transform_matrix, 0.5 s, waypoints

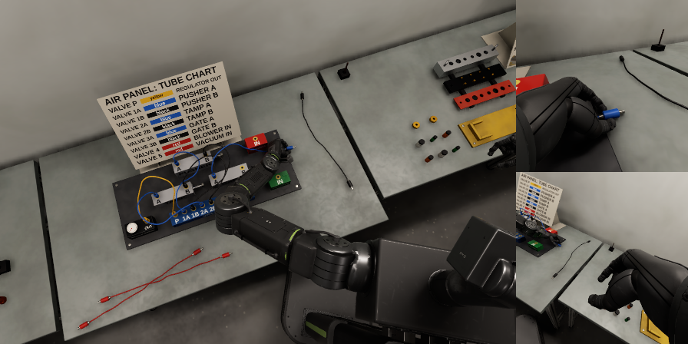R 433 -219 381, -24 35 -91, 82 57 0, 15, tips 13 20 105, 13 58 105, 6 37 62, -8 34 55, -18 33 50. L 533 345 10, 34 -54 -77, -88 -47 -5, 8, tips 16 -25 104, 13 -54 105, 5 -37 60, -8 -34 53, -18 -33 48. Base. Camera -24 353 1220, 34 7 -94, 18 -98 -1
right matrix: -0.521 0.819 -0.240 0.433 0.742 0.574 0.347 -0.219 0.422 0.002 -0.907 0.381; gripper: 0.015; thumb: 0.013 0.020 0.105; index: 0.013 0.058 0.105; middle: 0.006 0.037 0.062; ring: -0.008 0.034 0.055; little: -0.018 0.033 0.050
left matrix: 0.333 -0.881 0.336 0.533 -0.697 -0.470 -0.542 0.345 0.635 -0.054 -0.770 0.010; gripper: 0.008; thumb: 0.016 -0.025 0.104; index: 0.013 -0.054 0.105; middle: 0.005 -0.037 0.060; ring: -0.008 -0.034 0.053; little: -0.018 -0.033 0.048
base: 0.000 0.000 0.000

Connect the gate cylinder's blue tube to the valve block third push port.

right matrix: -0.521 0.819 -0.241 0.433 0.742 0.574 0.346 -0.218 0.422 0.002 -0.907 0.380; gripper: 0.014; thumb: 0.013 0.021 0.105; middle: 0.005 0.037 0.062
left matrix: 0.334 -0.881 0.336 0.535 -0.697 -0.470 -0.541 0.341 0.634 -0.054 -0.771 0.009; gripper: 0.006; thumb: 0.012 -0.027 0.105; index: 0.012 -0.055 0.105; middle: 0.005 -0.037 0.062; ring: -0.008 -0.034 0.055; little: -0.018 -0.033 0.050
base: 0.000 0.000 -0.001
